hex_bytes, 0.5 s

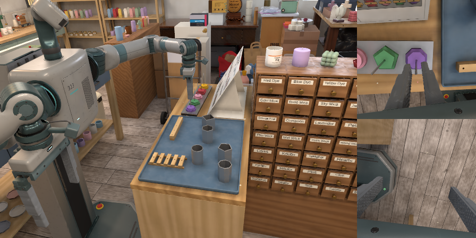R -318 477 466, 0 100 0, -18 0 -98, 128. L 29 614 1296, 1 100 0, -17 0 -99, 20. Camera 715, -3 50 86, 100 6 0

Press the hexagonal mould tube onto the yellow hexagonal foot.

8017FF80080080080000084F8885637FF803838D8B
